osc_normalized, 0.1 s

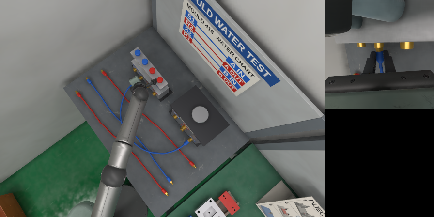R 821 315 60, 41 46 -79, -26 -77 -58, 16. Camera 578 -2 1137, 17 10 -98, 55 -84 1

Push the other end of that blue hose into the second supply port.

[-0.004, 0.005, 0.000, 0.000, 0.000, 0.001, 1.00]
